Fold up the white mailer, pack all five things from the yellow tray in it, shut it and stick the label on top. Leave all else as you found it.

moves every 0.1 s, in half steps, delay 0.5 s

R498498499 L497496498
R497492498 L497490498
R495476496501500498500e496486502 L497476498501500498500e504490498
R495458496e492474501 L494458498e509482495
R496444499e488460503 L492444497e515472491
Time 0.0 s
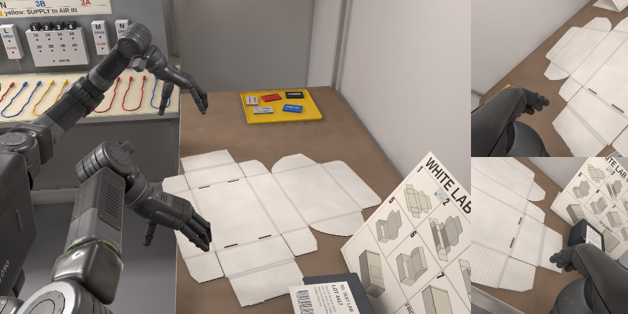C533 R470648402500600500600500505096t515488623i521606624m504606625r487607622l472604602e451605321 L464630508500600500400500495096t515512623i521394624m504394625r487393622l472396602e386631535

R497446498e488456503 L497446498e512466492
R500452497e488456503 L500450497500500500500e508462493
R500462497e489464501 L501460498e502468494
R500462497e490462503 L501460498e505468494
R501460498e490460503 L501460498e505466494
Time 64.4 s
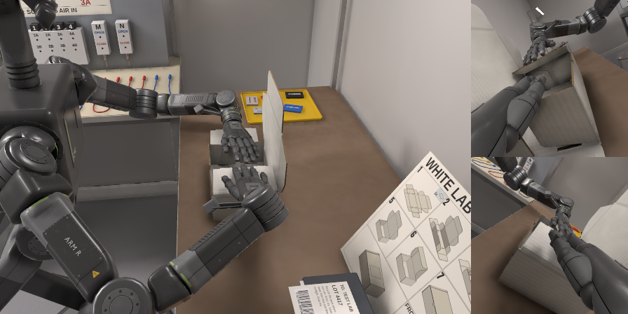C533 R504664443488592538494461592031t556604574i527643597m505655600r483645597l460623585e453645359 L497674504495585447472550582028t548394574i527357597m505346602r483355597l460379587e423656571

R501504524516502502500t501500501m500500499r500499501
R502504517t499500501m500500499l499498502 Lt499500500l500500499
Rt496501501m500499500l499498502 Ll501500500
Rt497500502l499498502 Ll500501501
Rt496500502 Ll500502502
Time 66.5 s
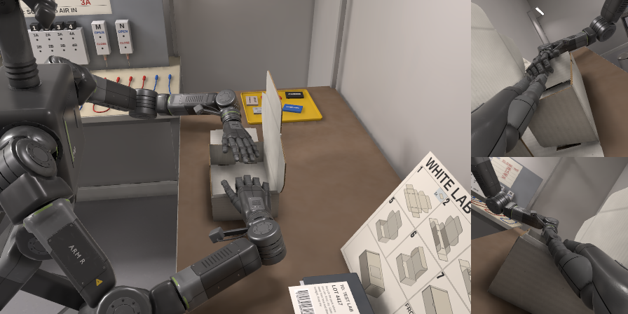C533 R504671452484575564498435576000t563599576i523580604m505585611r487579606l468571591e449659367 L497675504495585447472550582028t551394574i527357597m505346602r483355597l460377586e423656571

R499530504t504493507 Lt503501501
R499532504t504493508 Lt500501500l500501502
R498534503t504492508l499497499 Lt498500500l500501502
R498538503t503492509 Lt497499500l500501501
Rt502492509 Lt499499500
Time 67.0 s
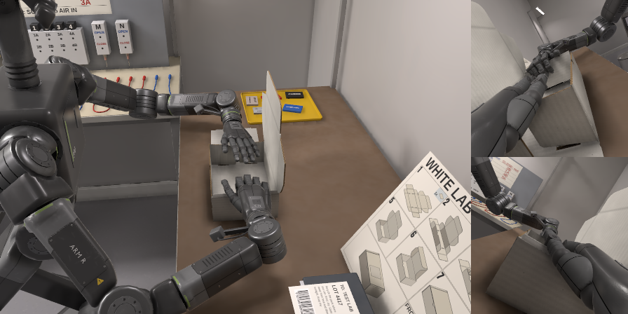C533 R504670453483575564498435576000t562599576i523578604m505582610r487576605l469567589e450659367 L497675504495585447471550582029t551395574i527357597m505346602r483355597l460377584e423656571

Rt503491510l500498500
R499526504t503490510 Lt498499500
R499518504t502495506i499489493m500488493r501488493l500499500 Lt498500500
R498516506t501497503i499480482m500477481r501479481 Lt499500500l500501501
R499512504t501499501i499479478m500476476r501478476 Lt502501500
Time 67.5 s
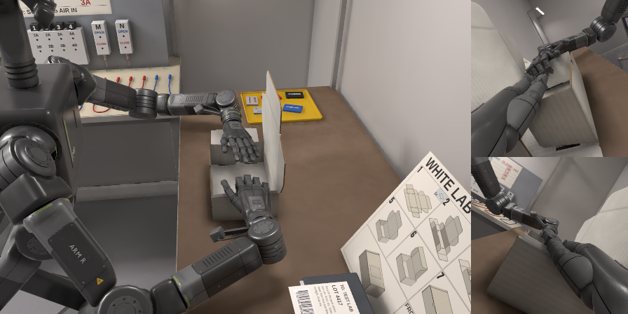C533 R504671453483575564498435576000t563598576i523578604m505582610r487576605l468566590e450659368 L497674504495585447471550582029t551395574i527357597m505346602r483355597l460378586e423656570

R498508503i500498498m500498498r500498498l501496497 Lt502501501
R500504500i499498498m500499498r500498498 Lt501501501l500501501
Ri498499498m499499498r500498498l501496497
R500504500i499497497m500497497r500497497l500497498
Ri500497497m500497497r500497497l500497498 Ll500500501
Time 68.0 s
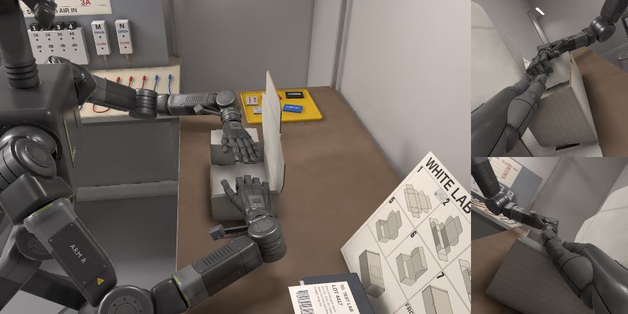C533 R504670453483575563499435576000t564597578i522568597m504570603r487565598l469566590e450659367 L497675504495585447472550582028t549394574i527357597m505346602r483355597l460378586e423656571

Ri500497497m500498497r500497497l500497498
Rl500497498
Rm500498497 Ll499499499
R500502497
Rm501498497 Lt501500500
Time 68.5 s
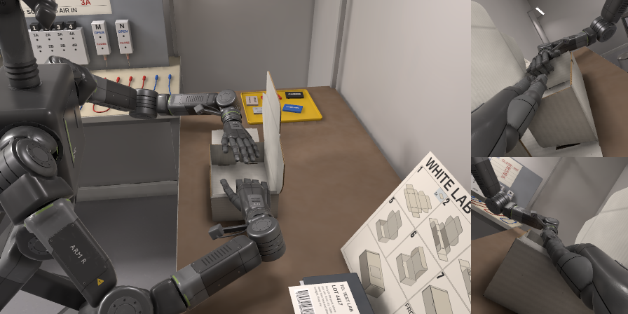C533 R503670454484575564498435576000t564597578i522560589m505559591r488557590l470560586e449659367 L497675504495585447471550582029t550395575i527357597m505346602r483355597l461379586e423656571

Ll499499499
R501502496i500498498l501499499 Lt500500499
Lt500500499
R501500496
Ri500498498r501498498l500499499 Lt501500500
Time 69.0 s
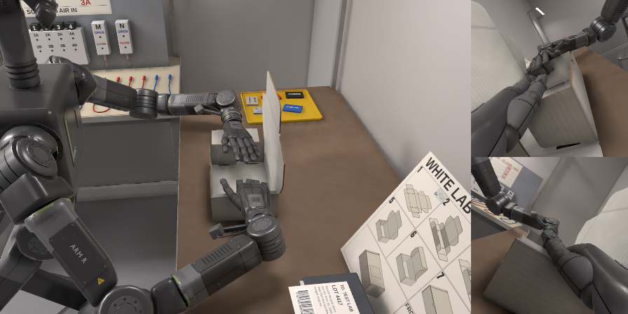C533 R503670454484575564498435576000t564597578i522558588m504558589r487556589l470557584e450659368 L498674504495585447472550582029t550395575i527357597m505346602r483355597l460377585e423656571

Lt502500501l500501501
Lt502501501
R502500494m500498497l500499499 Lt499500501
Ri500498498 Lt499500500l500502502
R502502494498502499500 Lt498500500
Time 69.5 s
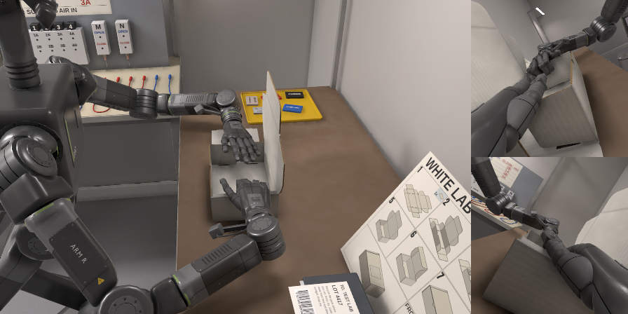C533 R503670454484576563498435576000t564597578i522558588m505558589r487555588l470557584e450659367 L498675504495585447472550582028t550395573i527357597m505346602r483355597l460375583e423656571

R502506494497502498500m500498497r499498498l500499499e499492492 Lt498500500l500503503
R503512492494502498500
R502516491494502498500i501498498r500498498 Lt499500501
R502520491494502498500i501498498m500498497l500499499
R502524491494502498500i500498498
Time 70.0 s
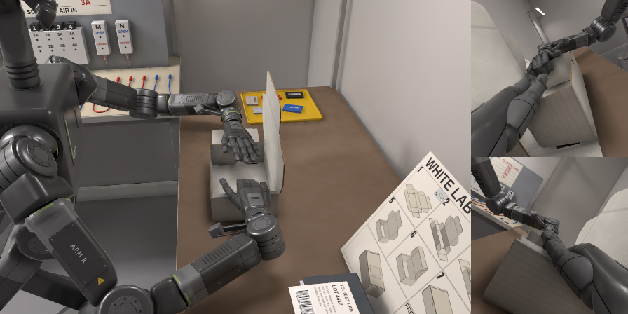C533 R503670454484576563498436576000t564596578i522557587m505557587r488554588l470556583e450659368 L497675504495585447471550582028t552395574i527357597m505346602r483355597l460376584e423656571

R503528490496502499500r501498498
Rm500498497r500499498l500499499
R503528492i500498498
R503528492i500498498
R502528491r500498498l500499499
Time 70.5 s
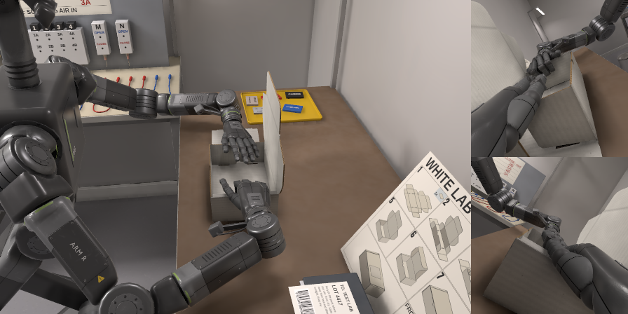C533 R503670454484578561497438578000t564597577i523556587m505556586r488553587l470555582e450658367 L497675504495585447471550582028t549394574i527357597m505346602r483355597l460378586e423655570

Ri500498498
hold
hold
R502520494504502498500 Ll500500501
R502514494508504499500l500499499
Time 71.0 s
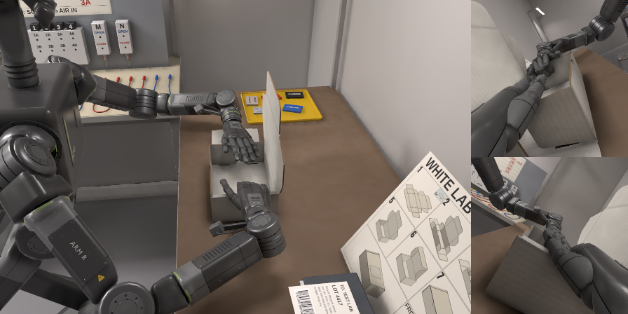C533 R503671454484579560497439579000t564599575i522555586m505556585r488553586l470554581e451658367 L497675504495585447471550582028t549394574i527357597m505346602r483355597l460378586e423655570

R502510494508504499500m500499497r500499498 Ll500500501
R502506494 Ll499500500
R502502494m500499497r500499498
R502500494i500499497 Ll500501500
R503500492 Lt500499500l500501501
